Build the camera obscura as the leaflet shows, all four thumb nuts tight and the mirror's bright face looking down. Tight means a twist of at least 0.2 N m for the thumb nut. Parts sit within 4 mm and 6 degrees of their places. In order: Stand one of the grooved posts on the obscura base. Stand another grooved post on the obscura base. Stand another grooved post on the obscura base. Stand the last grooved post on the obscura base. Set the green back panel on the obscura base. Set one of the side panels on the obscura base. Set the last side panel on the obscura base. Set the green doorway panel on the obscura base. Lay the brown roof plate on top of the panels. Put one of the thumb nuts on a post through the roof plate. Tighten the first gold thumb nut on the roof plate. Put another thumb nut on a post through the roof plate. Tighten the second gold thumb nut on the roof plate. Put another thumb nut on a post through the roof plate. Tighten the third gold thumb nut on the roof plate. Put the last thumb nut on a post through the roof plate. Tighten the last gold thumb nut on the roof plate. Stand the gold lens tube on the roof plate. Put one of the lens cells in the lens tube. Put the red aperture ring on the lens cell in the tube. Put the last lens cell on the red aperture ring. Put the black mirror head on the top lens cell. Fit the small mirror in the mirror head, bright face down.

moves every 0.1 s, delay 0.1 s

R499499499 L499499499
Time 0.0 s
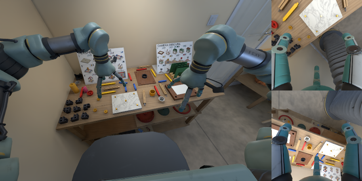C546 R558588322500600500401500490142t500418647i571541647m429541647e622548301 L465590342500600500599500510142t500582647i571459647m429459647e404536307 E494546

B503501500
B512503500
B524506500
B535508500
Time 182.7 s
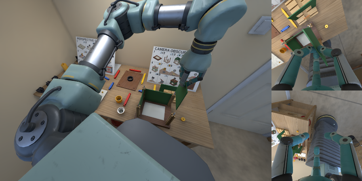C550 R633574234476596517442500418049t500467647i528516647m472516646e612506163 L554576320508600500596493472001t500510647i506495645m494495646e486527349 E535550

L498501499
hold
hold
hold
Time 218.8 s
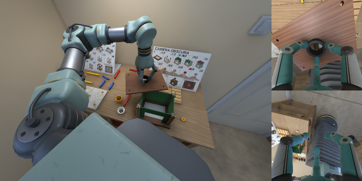C550 R633574234476596517442500418049t500467647i528516647m472516646e613506163 L516594347507600499599493512049t500532646i530482646m475485646e440545355 E535550

L539500446503523504500
L537506450502521504500m523512489
L533511455502518504500
L522513468501513503500
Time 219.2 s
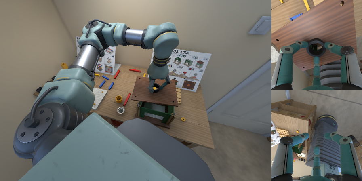C550 R633574234476596517442500418049t500467647i528516647m472516646e612506163 L528595330502600501599498486048t500533647i531483647m475485646e459542356 E535550

L511511482e525510499
L502508494e507510501
L498506499
hold
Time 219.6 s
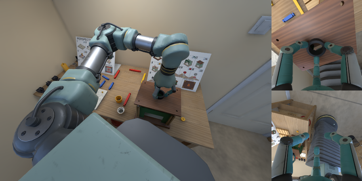C550 R633574234476596517442500418049t500467647i528516647m472516646e612506163 L532599324500600502597500477048t500533647i531483647m475485646e470544356 E535550

hold
L499499499t501477491m522512490
hold
hold
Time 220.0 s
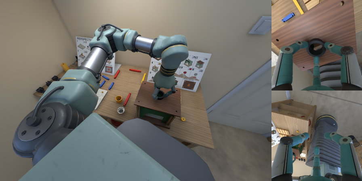C550 R633574234476596517442500418049t500467647i528516647m472516646e613506163 L533600324500600502597500477048t500533647i531483647m475485646e470545356 E535550

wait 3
L498498500
Lt501477491m521512490
hold
L498498500
hold
hold
L498500500501499499500t501477491m520511491
L497502500501498499500
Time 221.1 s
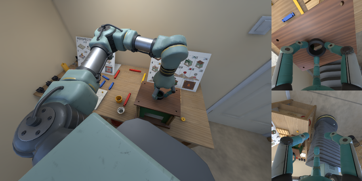C550 R633574234476596517442500418049t500467647i528516647m472516646e612506163 L532600324500600502597500477049t500533647i530483647m475485646e470545356 E535550

L497504499
L497504499
L498506498
L498507499
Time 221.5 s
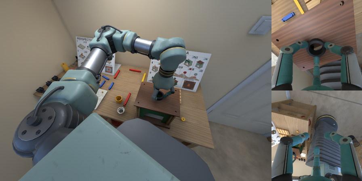C550 R633574234476596517442500418049t500467647i528516647m472516646e612506163 L532602324501600502598499479049t500533647i530483647m475485646e469546356 E535550

hold
L499502499
hold
Lt501477491i473521485m519511492
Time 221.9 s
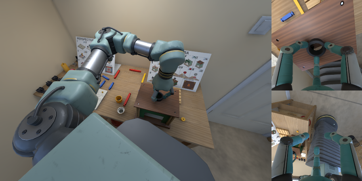C550 R633574234476596517442500418049t500467647i528516647m472516646e612506163 L532604324501600502598499479049t500533647i530483647m475485646e469547356 E535550

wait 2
L498503500
L498507501
L498511501
L498512501t501483494i479516490m514508494
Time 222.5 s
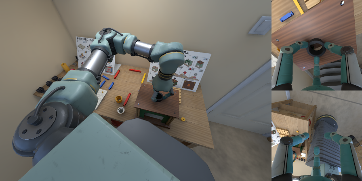C550 R633574234476596517442500418049t500467647i528516647m472516646e612506163 L532605324501600502598499479049t500533647i530483646m475485646e470548356 E535550

L498508500t500494499i492506498m505503499
Lt500501500i501500500m499500500
Lt500502500i502499500m498499500
Lt500503500i502499500m497498500
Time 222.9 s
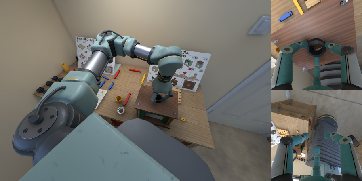C550 R633574234476596517442500418049t500467647i528516647m472516646e612506163 L532608324501600502598499479052t500535647i532482647m474485646e469550357 E535550

Lt500503500i503498500m497498500
Lt500506500i505497500m492496500
Li503498500m493496500
Lt500503500i501500500
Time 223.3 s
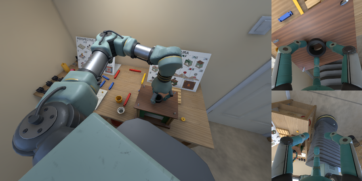C550 R633574234476596517442500418049t500467647i528516647m472516646e613506163 L532608324501600502598499479062t500539647i536479647m468482646e469550357 E535550

hold
hold
L499492500i499500500
L499483500
L499471500
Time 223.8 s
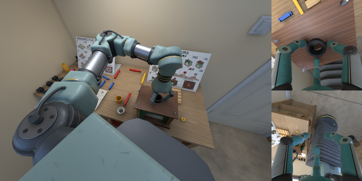C550 R633574234476596517442500418049t500467647i528516647m472516646e613506163 L532608324501600502598500479066t500541647i536480647m465480646e469550357 E535550

L502464499t500495500i496502500m503502501
L522470496t500487500i489506500m510506501
L545480492499501501500t500487500i489506500m510506500
L564493489t500497499i497502499m504502499
